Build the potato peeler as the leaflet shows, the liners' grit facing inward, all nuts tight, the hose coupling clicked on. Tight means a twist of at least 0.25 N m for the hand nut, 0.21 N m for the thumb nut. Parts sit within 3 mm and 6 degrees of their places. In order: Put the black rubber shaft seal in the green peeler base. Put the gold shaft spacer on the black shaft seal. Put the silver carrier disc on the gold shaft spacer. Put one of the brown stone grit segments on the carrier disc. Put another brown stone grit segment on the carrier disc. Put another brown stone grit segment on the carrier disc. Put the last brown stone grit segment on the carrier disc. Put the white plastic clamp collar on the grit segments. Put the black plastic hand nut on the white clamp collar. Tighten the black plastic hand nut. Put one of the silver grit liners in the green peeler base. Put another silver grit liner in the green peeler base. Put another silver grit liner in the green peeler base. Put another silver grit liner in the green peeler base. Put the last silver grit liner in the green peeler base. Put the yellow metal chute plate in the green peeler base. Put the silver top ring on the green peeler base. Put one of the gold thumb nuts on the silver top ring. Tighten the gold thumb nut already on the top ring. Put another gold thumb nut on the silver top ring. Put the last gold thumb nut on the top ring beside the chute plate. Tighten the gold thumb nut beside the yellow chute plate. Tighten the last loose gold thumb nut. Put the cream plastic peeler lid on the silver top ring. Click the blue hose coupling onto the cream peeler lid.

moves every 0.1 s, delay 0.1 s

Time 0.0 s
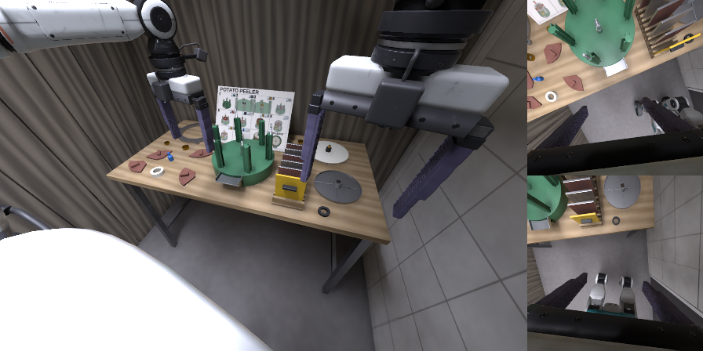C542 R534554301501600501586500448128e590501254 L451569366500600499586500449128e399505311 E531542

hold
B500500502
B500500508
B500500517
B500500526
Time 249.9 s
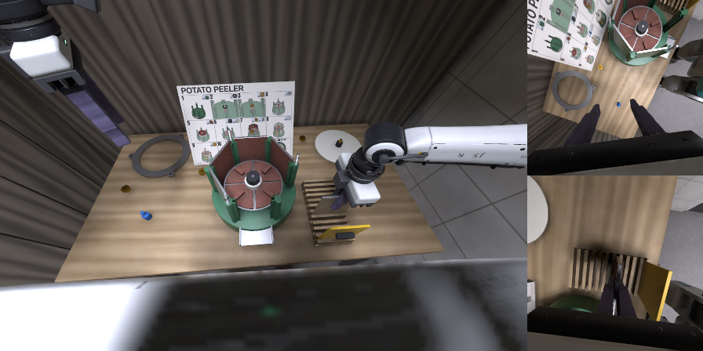C556 R555628312501600500507499400007e622537284 L424568329499600499556500417070e378522272 E497556

R500489500
R500486500
R500481500
R500473500
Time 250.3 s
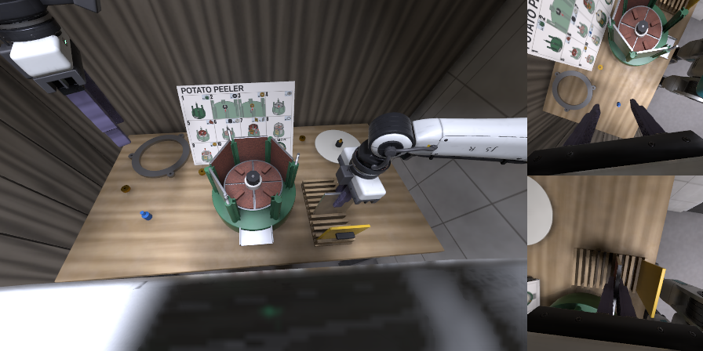C556 R555621312501600500507500400007e623535283 L424568329499600499556500417070e378522272 E497556

R500466499
R500459499
R499454499e501480496
R499452500
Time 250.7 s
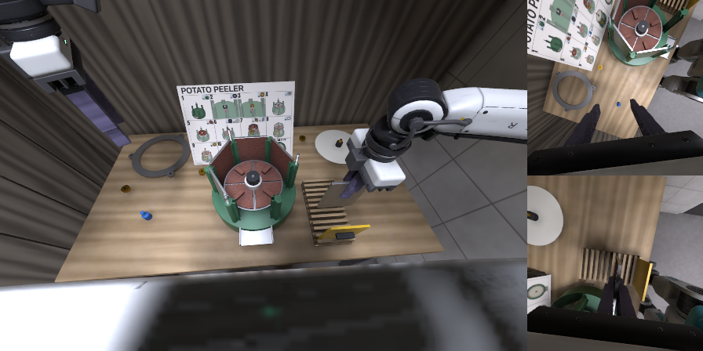C556 R555604311501600500507500400007e624528281 L424568329499600499556500417070e378522272 E497556

R499451501
R499454501
R498457500
R497461499500499500500
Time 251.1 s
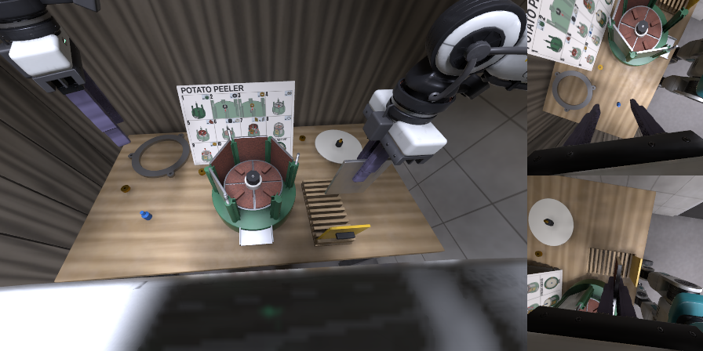C556 R555584311501600499507499400007e624521280 L424568329499600499556500417070e378522272 E497556

R496465500500497500500e495484501
R493472502500494500500e492485505
R489479503500491500500e490488509
R486488504500488500500e488492511
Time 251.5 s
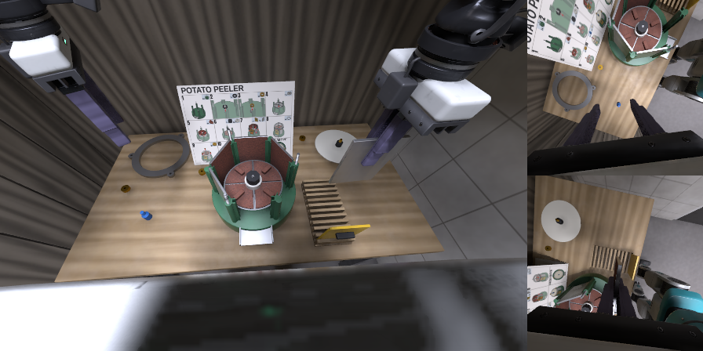C556 R551572312501600499516499401007e621515282 L424568329499600499556500417070e378522272 E497556

R483495504500487500500
R480498504500485500500
R478499505500483500500
R477499505500482500500
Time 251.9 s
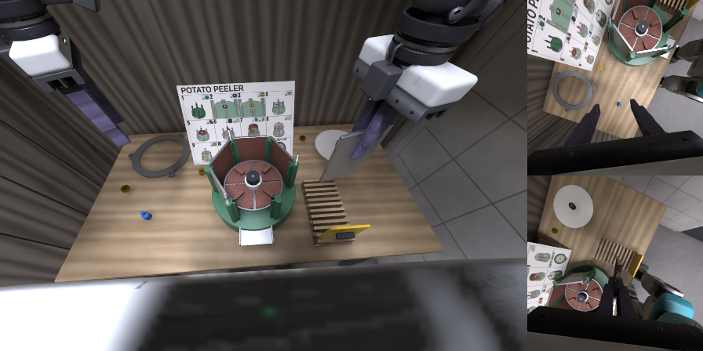C556 R543570314502600499538499407007e614513288 L424568329499600499556500417070e378522272 E497556

R477498505501482500500
R477499505501482500500
R477499504500482501500
R477500504500483501500e481497512
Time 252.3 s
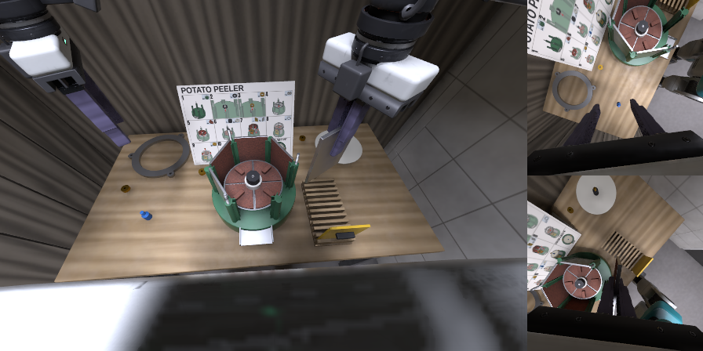C556 R533570315502600500562499421007e605512295 L424568329499600499556500417070e379522272 E497556

R477500504500483500500e480496512
R477500504500483500500e480498512
R478500504500484500500e481500510
R482500503500486500500e484500508
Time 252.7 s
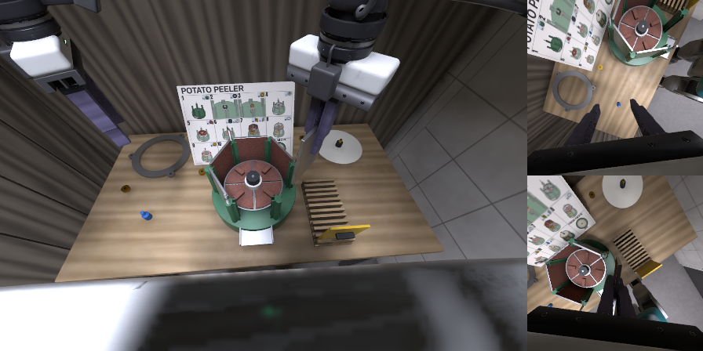C556 R523570317502600500580499440007e596511300 L424568329499600499556500417070e378522272 E497556

R484499503500488501500
R487499503501490501500
R490500501501492500500
R493503501500495500500
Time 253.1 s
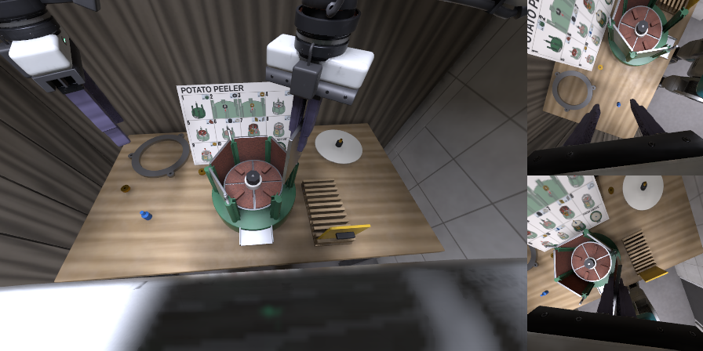C556 R517570318501600501588499453007e591511303 L424568329499600499556500417070e378522272 E497556

R496508501500497500500
R498514501500498500500
R499517500
R500518500
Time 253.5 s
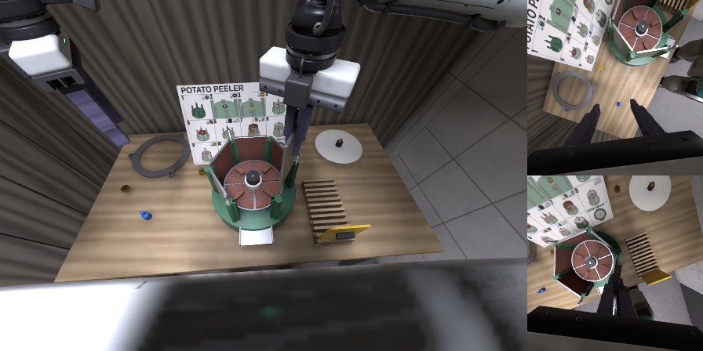C556 R516576318501600501590499456007e590514304 L424568329499600499556500417070e378522272 E497556

R500516501
R501513500
R501508500
R500503500
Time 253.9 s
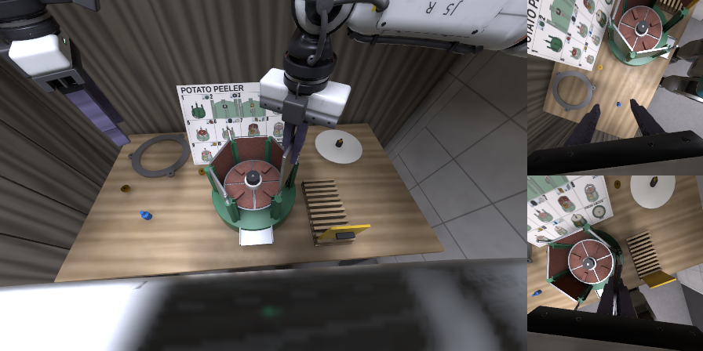C556 R516582318501600501590499456007e591517305 L424568329499600499556500417070e378522272 E497556

hold
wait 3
R500500500
R500501500
R500503499
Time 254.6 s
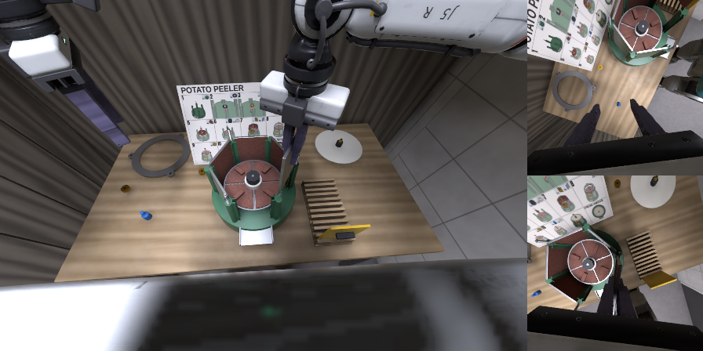C556 R516583318501600501590499456007e591518305 L424568329499600499556500417070e378522272 E497556

R500505499
R501506500
R501505500
R500504500
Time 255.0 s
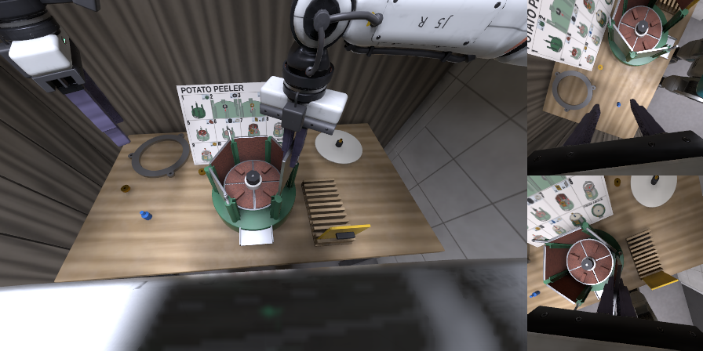C556 R517585318501600501590499456007e591519305 L424568329499600499556500417070e378522272 E497556

hold
R499501499
hold
R500499500
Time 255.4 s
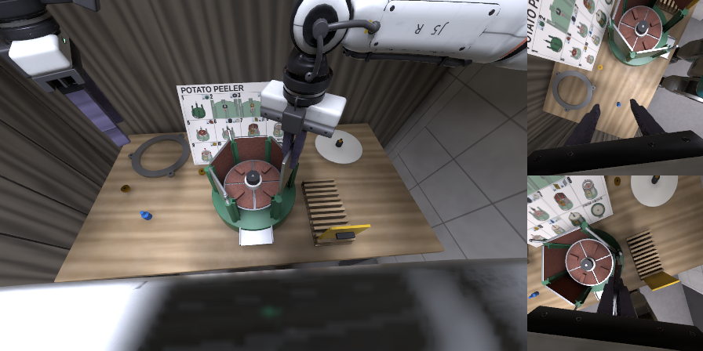C556 R516586318501600501590499456007e591519305 L424568329499600499556500417070e378522272 E497556

hold
R500500500
R500504500
R501510500
R501519500
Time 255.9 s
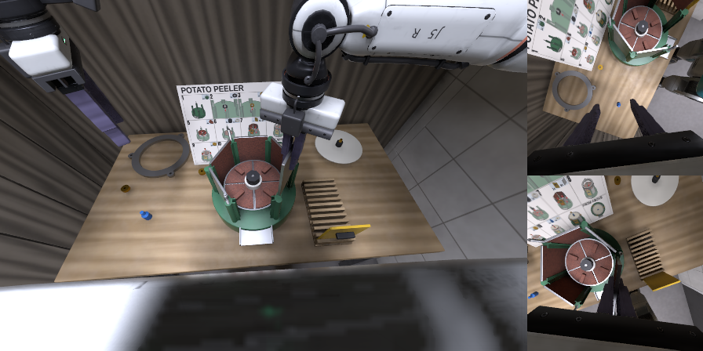C556 R516589318501600501590499456007e591521306 L424568329499600499556500417070e379522272 E497556

R500526500e500510502
R499529500e499511502
R499530499e497513503
R500530499
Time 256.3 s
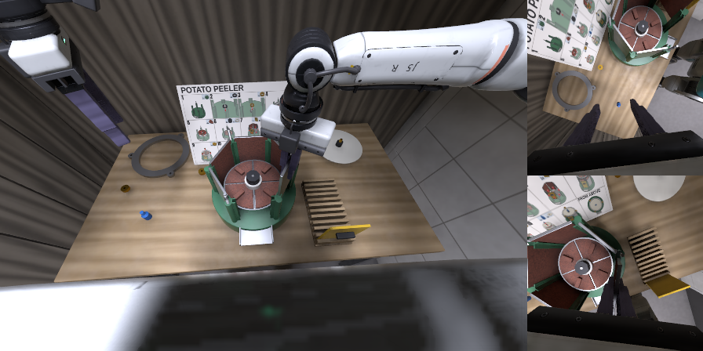C556 R516601318501600501590499456007e591526307 L424568329499600499556500417070e379522272 E497556

R500528500
R500524500
R501519500
R501513501
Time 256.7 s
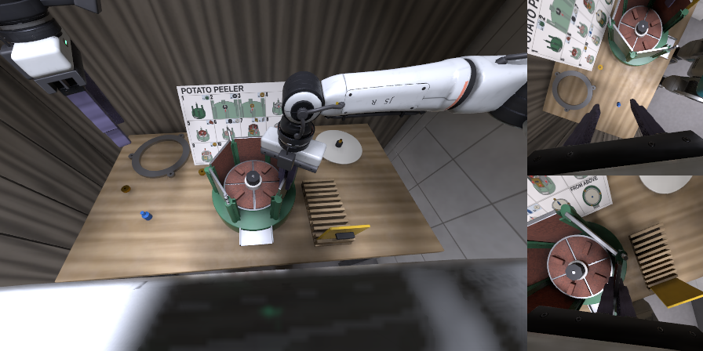C556 R516613318501600501590499456007e590532307 L424568329499600499556500417070e378522271 E497556

R501508501
hold
R500501500
hold
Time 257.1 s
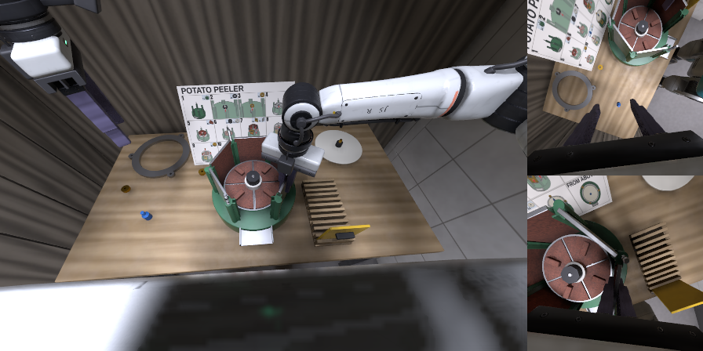C556 R517615319501600501590499456007e590534307 L424568329499600499556500417070e378522272 E497556

hold
hold
R500499500500500500515
hold
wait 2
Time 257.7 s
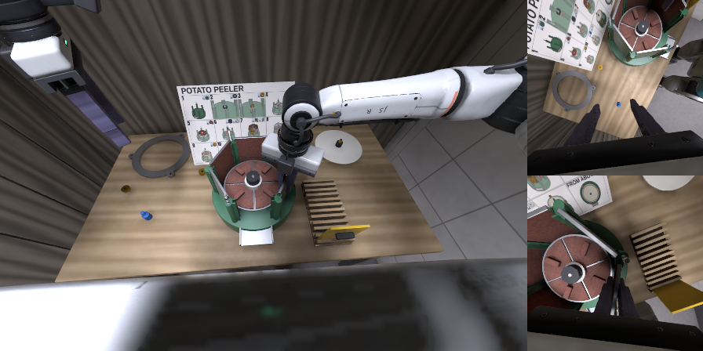C556 R517615319501600501590499456022e590534307 L424568329499600499556500417070e378522272 E497556

hold
hold
hold
hold
R500495500
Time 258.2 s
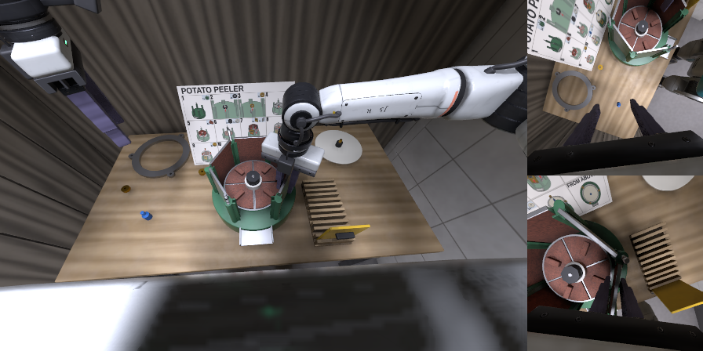C556 R517615319501600501590499456022e590534307 L424568329499600499556500417070e378522272 E497556

R500489500
R500480499
R500473499
R500469499
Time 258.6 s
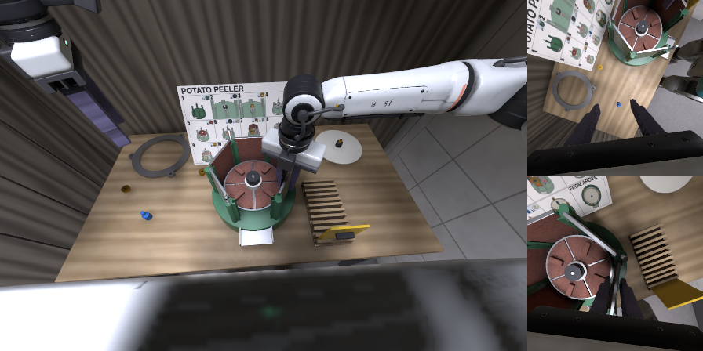C556 R517609318501600501590500456022e591530307 L424568329499600499556500417070e378522272 E497556

R501468499
R502470499500501500500
R502474499500502500500
R506481496500505500500e505487495
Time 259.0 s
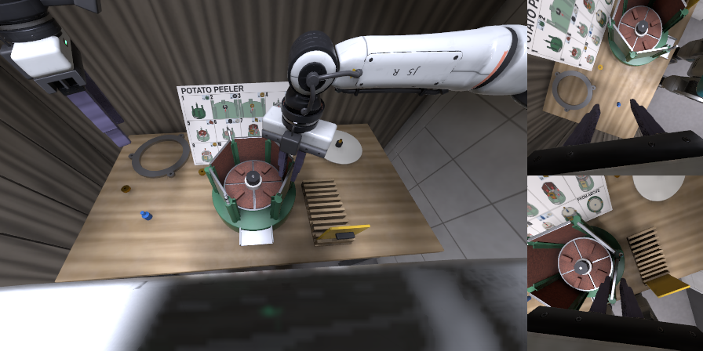C556 R517594318501600501589500455022e592524306 L424568329499600499556500417070e378522272 E497556

R509488493500508500500
R512496491499509500500
R514501490499511500500
R518505487500513499500
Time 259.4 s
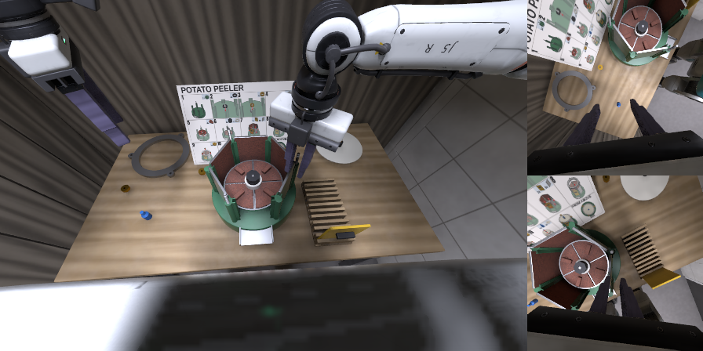C556 R521591315501600501583500445022e597521303 L424568329499600499556500417070e379522272 E497556

R521505485500515499500
R523505484500517500500
R525505483500518500500
R525506483499518500500
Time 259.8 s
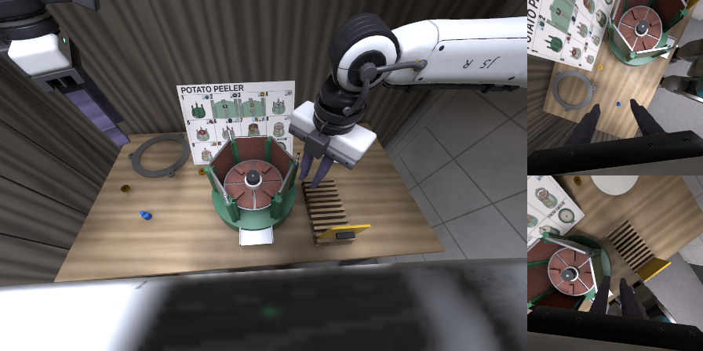C556 R531593309501600501568500427022e607522297 L424568329499600499556500417070e379522272 E497556

R524506483499518500500
R524506482499518500500
R524505482500518500500
R523505483500518499500e521501479
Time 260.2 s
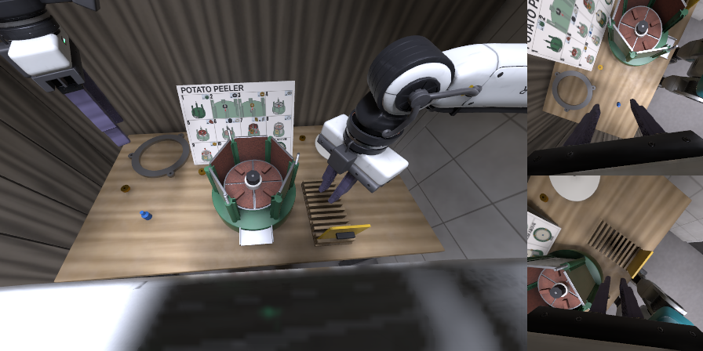C556 R541595301501600500545500411022e618524288 L424568329499600499556500417070e378522272 E497556

R523505483500517499500
R521505484499516500500
R520507485499514500500
R518514488500512499500
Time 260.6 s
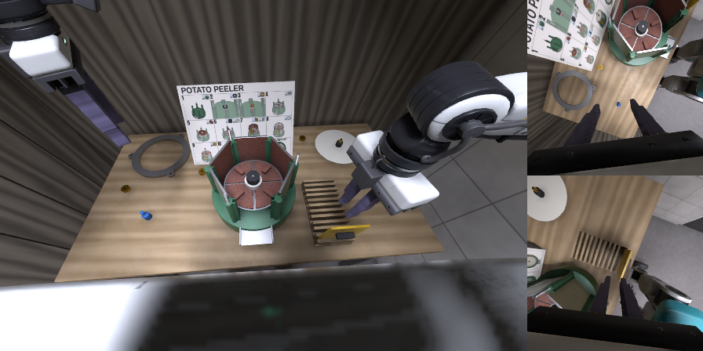C556 R551598294501600500521500402022e627526277 L424568329499600499556500417070e378522272 E497556

R515522493499511499500
R510528497499507500500
R505531498500504500500
R501530497
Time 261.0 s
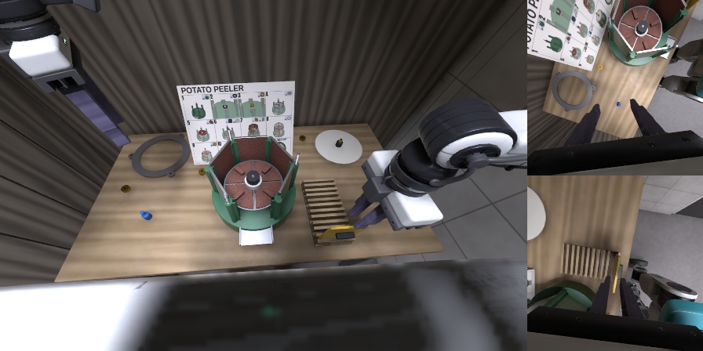C556 R557608291501600499507499400022e630532273 L424568329499600499556500417070e378522272 E497556

R500528498
R500525499e498506504
R500521500
R500515501
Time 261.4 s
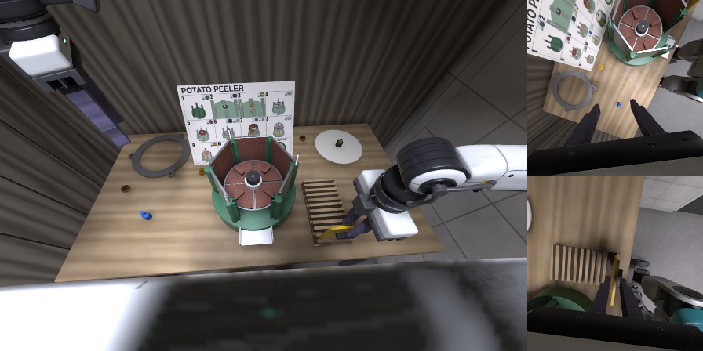C556 R557620291502600499506499400022e629536275 L424568329499600500556500417070e378522272 E497556

R500510500
hold
R500501500
hold
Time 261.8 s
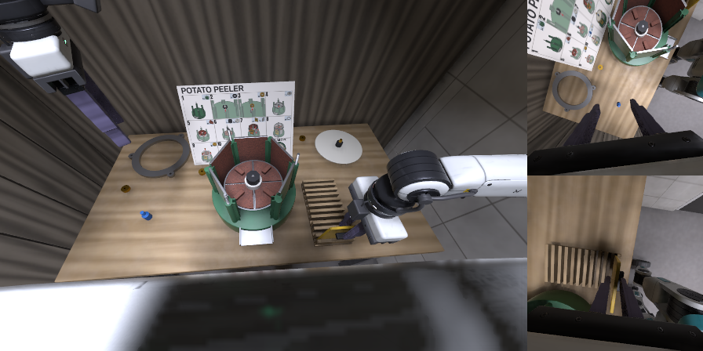C556 R557624291501600499507499400022e629537275 L424568329499600499556500417070e378522272 E497556

hold
R500500500500500500478
hold
hold
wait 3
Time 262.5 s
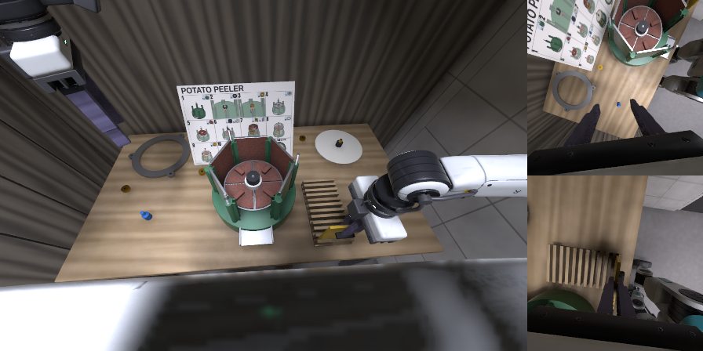C556 R557624291501600500507500400007e629537275 L424568329499600499556500417070e378522271 E497556

R500500497499500500500
hold
hold
R500500499
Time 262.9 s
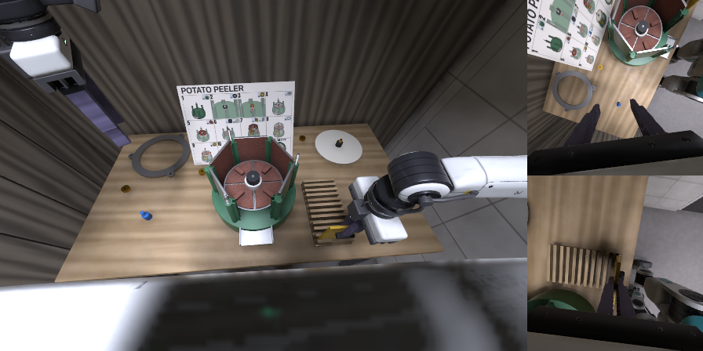C556 R557624291501600501507501400007e629537275 L424568329499600499556500417070e378522272 E497556

R500499501
R500496501
R500493501
R500491500
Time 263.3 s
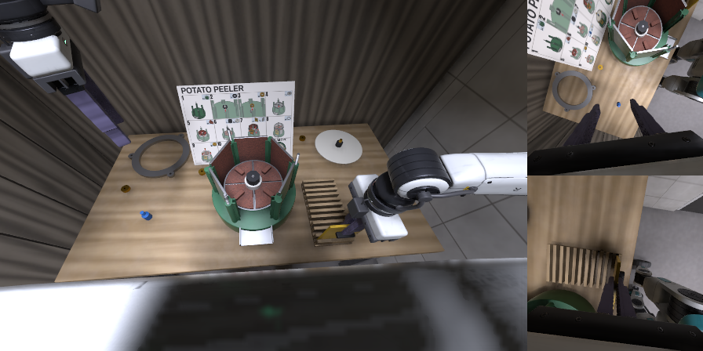C556 R557623292501600499507499400007e629537275 L424568329499600499556500417070e378522271 E497556

R500490499
R500489500
R500488500
R500487500
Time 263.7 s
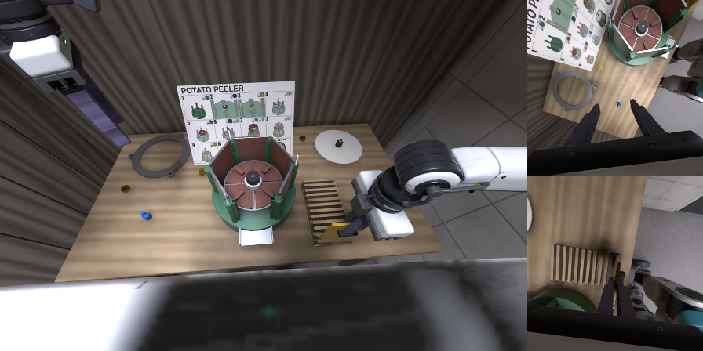C556 R557618292501600500507499400007e629535274 L424568329499600499556500417070e378522272 E497556

R500486499
R499487499
R500489500
R500494501
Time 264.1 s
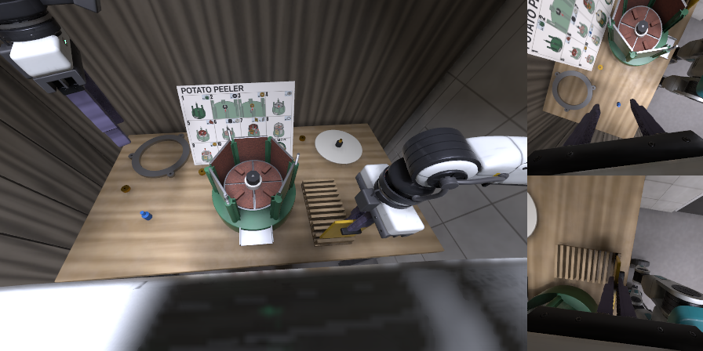C556 R557613291501600499507499400007e630533273 L424568329499600499556500417070e378522272 E497556

hold
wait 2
R500499500
R499496500
R497491501
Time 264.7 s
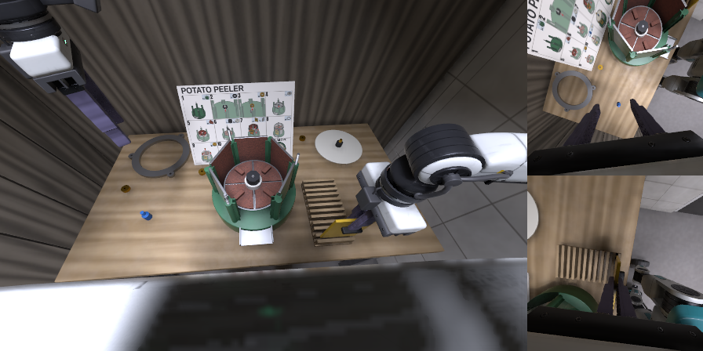C556 R557613291501600499507499400007e630533273 L424568329499600499556500417070e378522272 E497556

R494484502
R491478504
R487472505
R483465506e486479517
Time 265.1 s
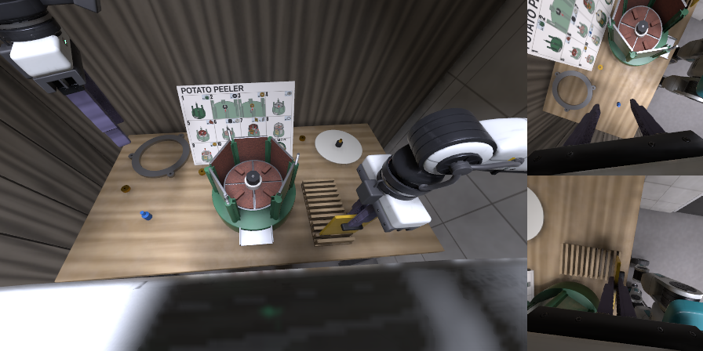C556 R553605293501600499507499400007e627529277 L424568329499600499556500417070e378522272 E497556

R479461507e483475519
R476460508
R471463508
R465467508
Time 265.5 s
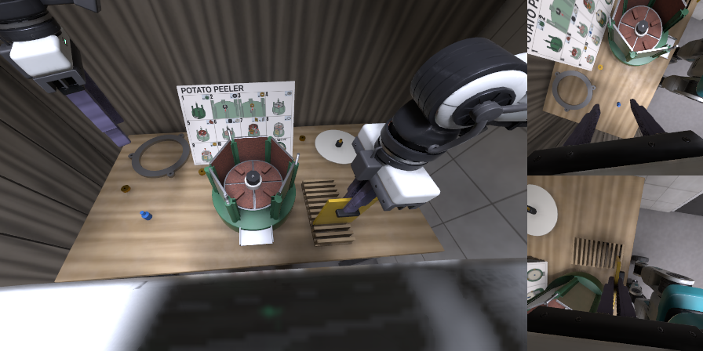C556 R544588296502600499507499400007e617519287 L424568329499600499556500417070e378522272 E497556

R461470508
R458471509e460476523
R456475509e458478520
R454481508e456483519
